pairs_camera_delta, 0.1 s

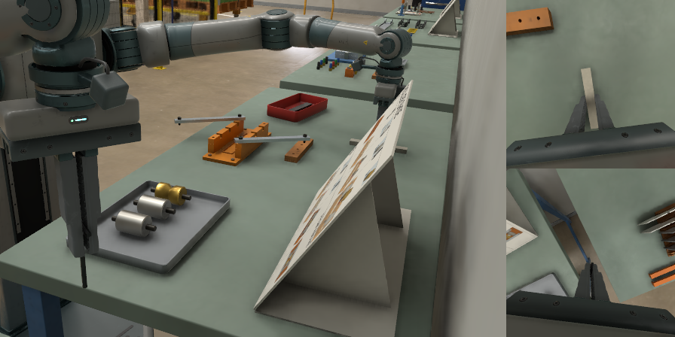R -192 83 575, -5 92 40, -83 18 -53, 4. L 334 -69 1356, -5 92 39, 34 -36 87, 20. Base. Camera 467, 5 -92 -39

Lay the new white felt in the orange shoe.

R: position x=+0 y=+0 z=+0 grip=-4 | L: position x=+0 y=-3 z=-1 grip=-4 | base forward=+0 left=+0 turn_left=+0.0
